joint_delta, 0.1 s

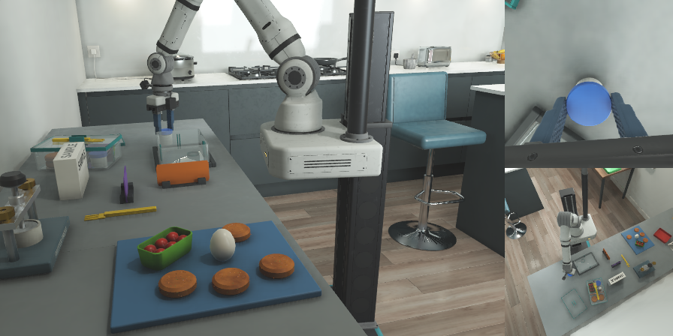R joints 22 30 119 -2 29 15, 490 -177 52, 4 -4 -100, -57 -82 1, 51. Torso joints 552. Base. Camera 291 1267 383, -7 -95 -32, -100 7 -2

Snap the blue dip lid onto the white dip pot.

R500502500500499500494 B500500500
